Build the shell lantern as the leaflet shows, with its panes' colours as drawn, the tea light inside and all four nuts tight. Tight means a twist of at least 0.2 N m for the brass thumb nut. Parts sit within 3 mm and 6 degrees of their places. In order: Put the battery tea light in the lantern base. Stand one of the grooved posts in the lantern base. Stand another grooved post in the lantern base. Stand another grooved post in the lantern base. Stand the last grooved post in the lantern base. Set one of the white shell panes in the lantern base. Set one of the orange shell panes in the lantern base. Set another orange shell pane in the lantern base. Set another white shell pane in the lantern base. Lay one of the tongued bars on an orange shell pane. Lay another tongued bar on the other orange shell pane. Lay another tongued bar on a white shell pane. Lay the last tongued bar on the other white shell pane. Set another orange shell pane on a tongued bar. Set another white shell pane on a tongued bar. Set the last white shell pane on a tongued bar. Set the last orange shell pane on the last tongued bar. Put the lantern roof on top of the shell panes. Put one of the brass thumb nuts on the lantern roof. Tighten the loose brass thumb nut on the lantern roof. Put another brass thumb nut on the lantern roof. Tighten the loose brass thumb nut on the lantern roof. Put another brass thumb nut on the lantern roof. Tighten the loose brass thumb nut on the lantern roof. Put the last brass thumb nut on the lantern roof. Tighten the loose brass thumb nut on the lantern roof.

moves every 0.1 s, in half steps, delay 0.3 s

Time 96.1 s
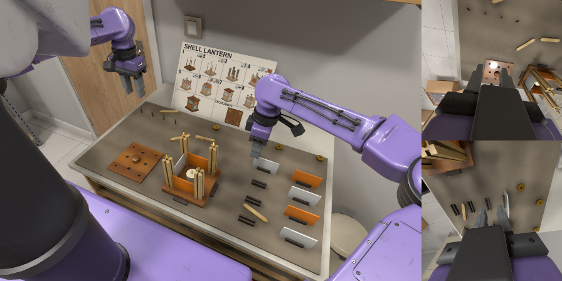C546 R543627359500600499541501591024e580560285 L440607407500600500591500459040e380559348

R526528510
R510512504
hold
R500500500
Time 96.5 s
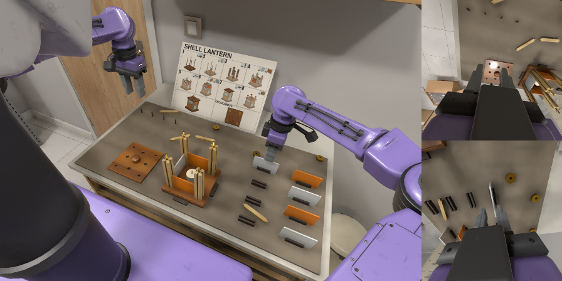C546 R556636364500600499541501591024e583567286 L440607407500600500591500459040e380559348

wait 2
R500518500
R499534501e505522507
R499544501
R501540501
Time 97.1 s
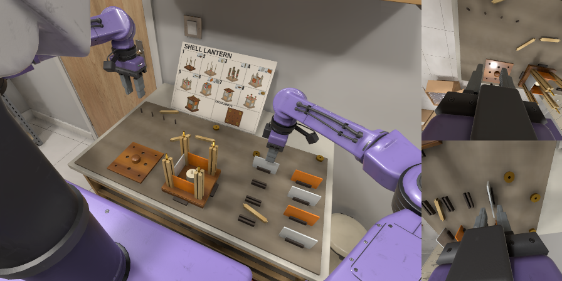C546 R557637364500600500541500591024e583568286 L440607407500600500591500459040e381559348

R501526501
R501512499500500500476
R499500499
hold
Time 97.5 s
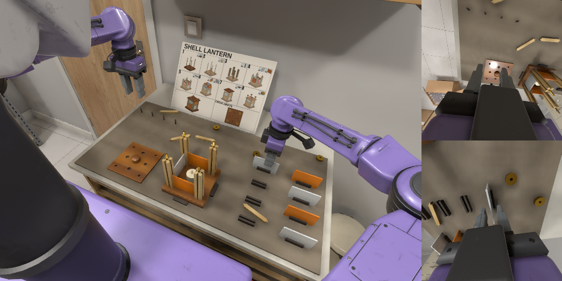C546 R557644364500600500541500591024e584571287 L440607407500600500591500459040e381559348

hold
R500496500
R500480500
R499458499500502500500
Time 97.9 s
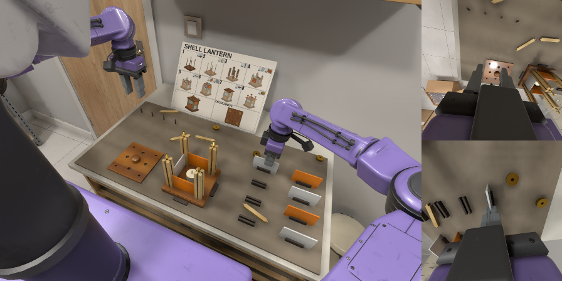C546 R557645364500600500541500591002e584572287 L440607407500600500591500459040e381559348

R488428492500510500500
R474408487500524500500e489452485
R448404477500546500500
R424410471499564501500
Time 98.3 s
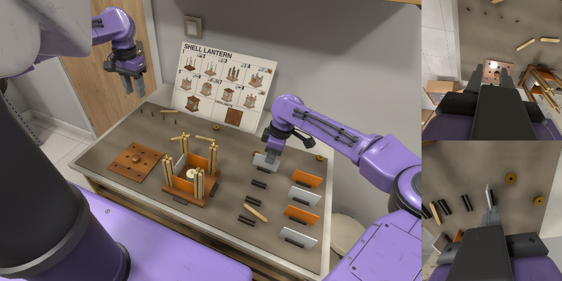C546 R556641364500600500542500591002e584570287 L440607407500600500591500459040e381559348

R406416466499574501500
R401416464499580501500
R398416464499580501500e436422485
R396416465499580501500e428426484
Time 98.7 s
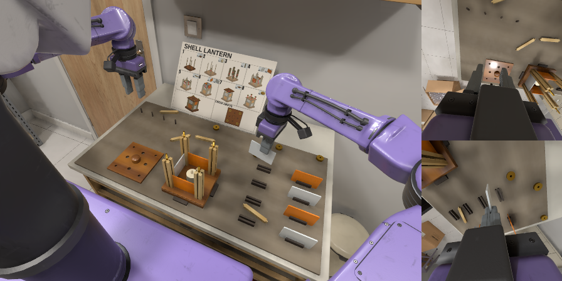C546 R546624360500600500567500574002e580559284 L440607407500600500591500459040e380559348

R398418467499580501500e424430482
R401422466499582501500e417430478
R398432464499586501500e412434474
R396448462500586500500e409442472
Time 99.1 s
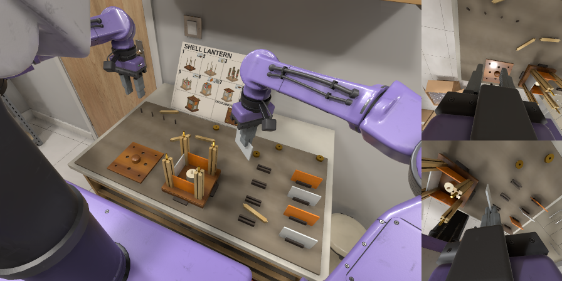C546 R527608354500600501595500532002e569544281 L440607407500600500591500459040e381559348

R409480466500574500500e421458480
R429512474499558501500e440476489
R460542485499536501500e467492500
R484554494
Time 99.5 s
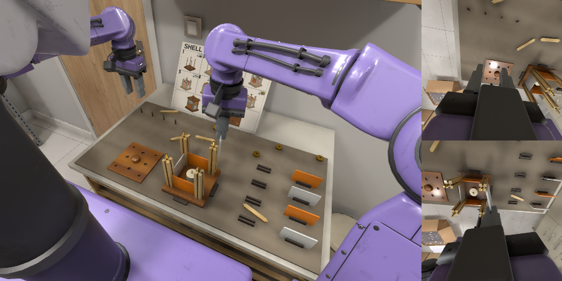C546 R509597347500600501598500479002e553532276 L440607407500600500591500459040e381559348

R497548497
R500532500
R499516499
hold
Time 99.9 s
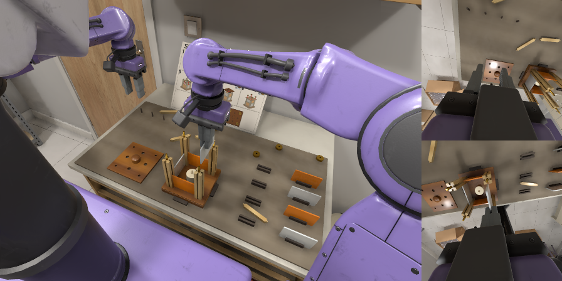C546 R502604344500600500591500459002e545529275 L440607407500600500591500459040e381559348

R500502500
hold
hold
hold
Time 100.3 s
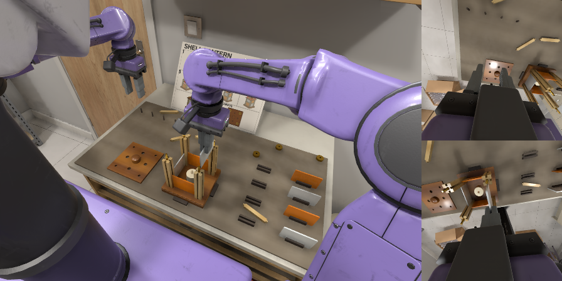C546 R501607344500600500591500459002e545530276 L440607407500600500591500459040e381559348

R498508496500502500500
R498516496
R498516496
R500508500
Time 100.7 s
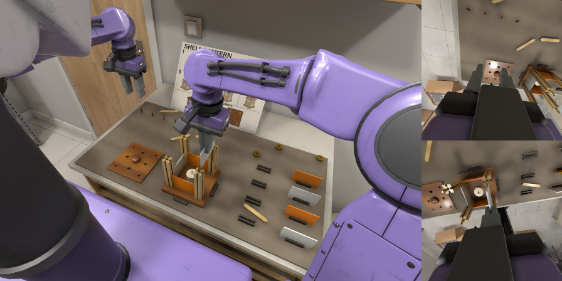C546 R502607344500600500591500459002e545530276 L440607407500600500591500459040e381559348

hold
hold
R500500500
hold
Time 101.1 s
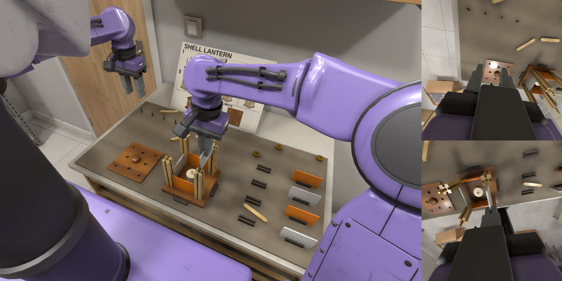C546 R501609344500600500591500459002e545530277 L440607407500600500591500459040e381559348

hold
R501520499
R501542499
R503566500e503512524
R501578501e501516531
R501586501e499520534
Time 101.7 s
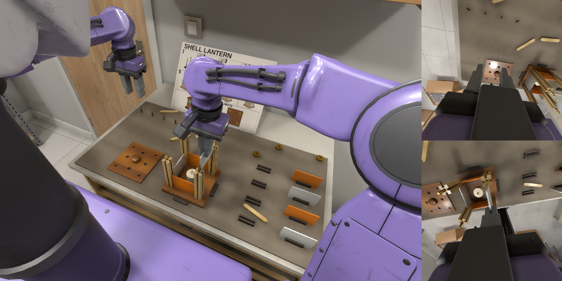C546 R501611344500600500591500459002e545530277 L440607407500600500591500459040e381559348

R501588501
R503584500
R501578499
R501560499
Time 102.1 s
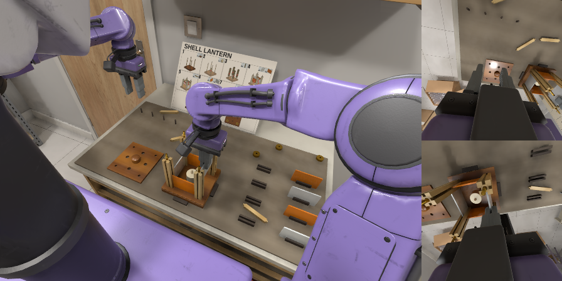C546 R502626344500600500591500459002e545533282 L440607407500600500591500459040e380559348

R500538500
R500518500
hold
hold
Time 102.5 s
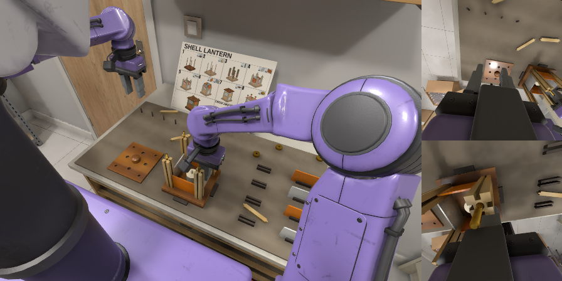C546 R502639344500600500591500459002e543536288 L440607407500600500591500459040e380559348

hold
R500502500500500500522
hold
hold
hold
